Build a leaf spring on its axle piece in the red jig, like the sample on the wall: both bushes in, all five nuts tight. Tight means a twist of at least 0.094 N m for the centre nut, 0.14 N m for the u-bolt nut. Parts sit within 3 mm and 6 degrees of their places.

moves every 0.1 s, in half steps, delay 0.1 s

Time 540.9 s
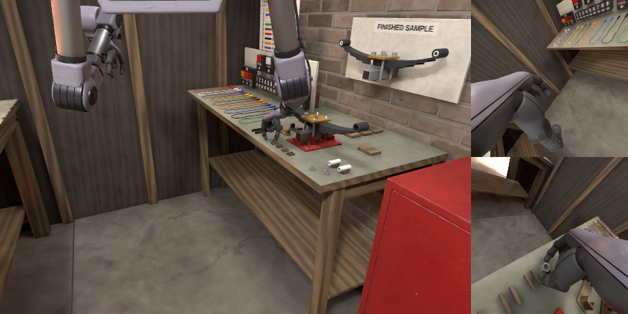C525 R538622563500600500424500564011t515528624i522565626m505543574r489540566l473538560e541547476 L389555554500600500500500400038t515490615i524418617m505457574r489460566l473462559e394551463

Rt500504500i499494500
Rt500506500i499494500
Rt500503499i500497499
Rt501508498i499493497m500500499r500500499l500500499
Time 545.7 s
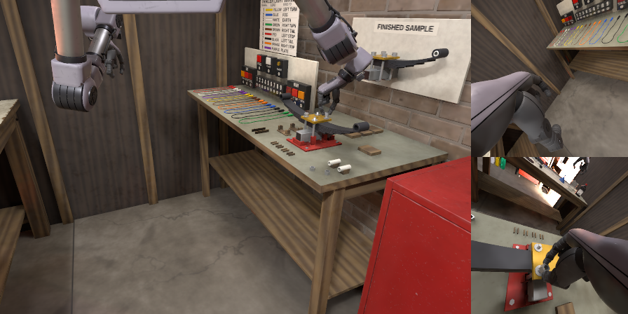C525 R591592556500600500401500511004t513533624i521558625m505545562r488543555l472540551e574523492 L389555554500600500500500400038t515490615i524418617m505457574r489460566l473462559e394551463

R503474499
R501480498t506516495
R498490499
hold
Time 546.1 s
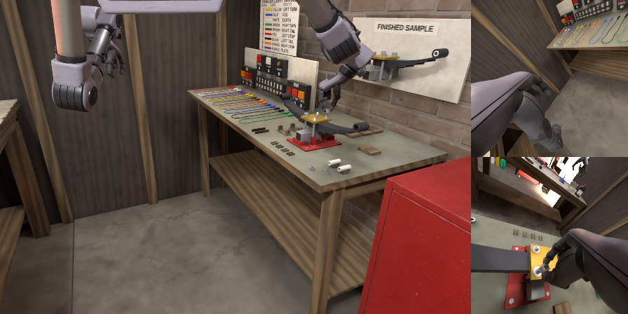C525 R591588556500600500401500511004t514533624i521558625m505545562r488543555l472540551e576523490 L389555554500600500500500400038t515490615i524418617m505457574r489460566l473462559e394551463

hold
R500500500
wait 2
R500502500
R500506500
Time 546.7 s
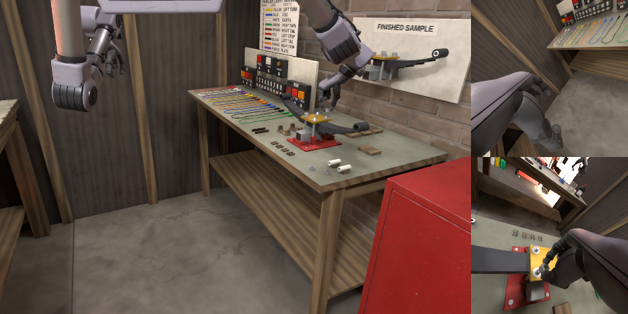C525 R591588556500600500401500511004t514532625i521558625m505545562r488543555l472540551e576523490 L389555554500600500500500400038t515490615i524418617m505457574r489460566l473462559e394551463

R500512500497500501500
R499514502
R501512503
R502510501
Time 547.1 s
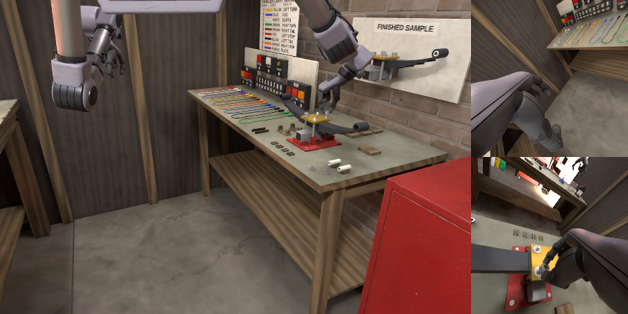C525 R591591556500600499401500511004t514532625i521558625m505545562r488543555l472540551e574523493 L389555555500600500500500400038t515490615i524418617m505457574r489460566l473462559e394551463

R502508501
R500510500
R500510500
R500510500
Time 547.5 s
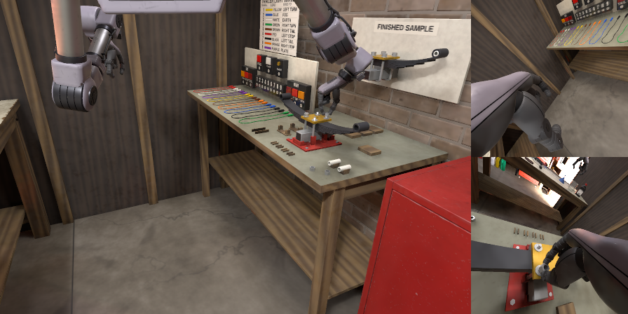C525 R591592556500600499401500511004t514533624i521557625m505545562r488543555l472540551e573523494 L389555554500600500500500400038t515490615i524418617m505457574r489460566l473462559e394551463

R500508500
R500500500
hold
hold
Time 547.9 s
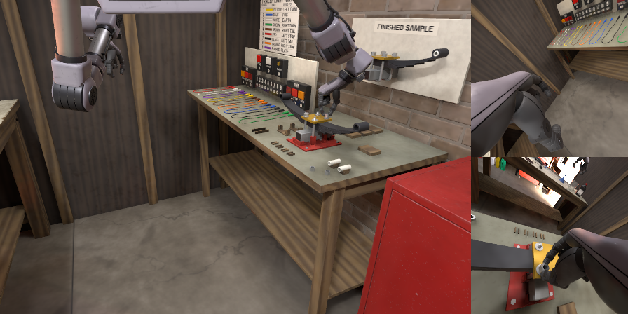C525 R591593556500600499401500511004t515533624i521558625m505545562r488543555l472540551e573523494 L389555554500600500500500400038t515490615i524418617m505457574r489460566l473462559e394551463

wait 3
R503502499498550499500t503514496i499487495
R506502499498600499500t501506498i499494498
R504502493500622500500t499500500i500499500
R500502496502616501500i500499500
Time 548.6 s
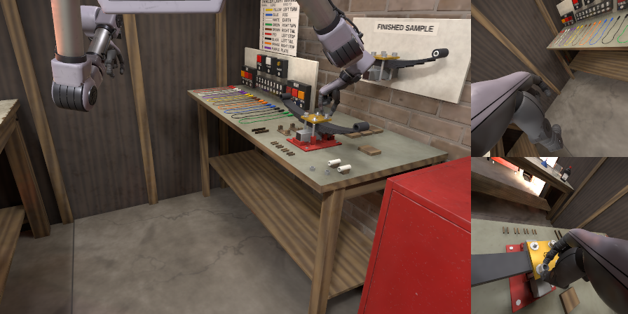C525 R592593556501600498410502543005t514533624i521559625m505545562r488543555l472540551e578525481 L389555555500600500500500400038t515490615i524418617m505457574r489460566l473462559e394551463

R500502496502610501500
R500502496504604500500
R499500497504600500500
R499500497504598500500t502502500
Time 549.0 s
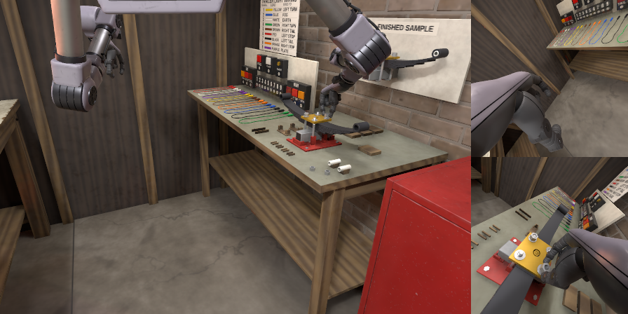C525 R592593556499600498466502594007t513531625i522560626m505545562r488543555l472540551e583526459 L389555554500600500500500400038t515490615i524418617m505457574r489460566l473462559e394551463

R499500497503598499500t502503500i500497499
R499500497501604498500
R499500497501616498500t502504499i500496499
R498500499499624497500
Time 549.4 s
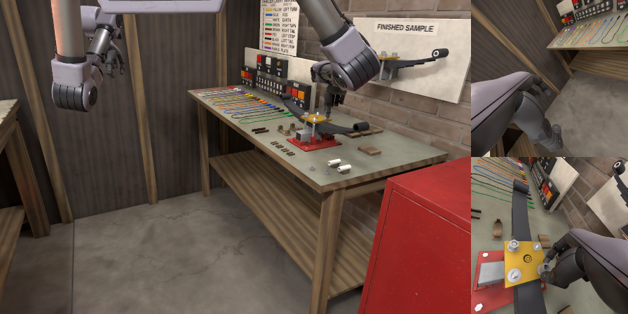C525 R592593555498600500536501593007t514531625i522560626m505545562r488543555l472540551e572535452 L389555554500600500500500400038t515490615i524418617m505457574r489460566l473462559e394551463

R497500498499628497500
R496500500499628497500i500495498
R496502500499626497500
R494500501498598496500t501500499i500499498
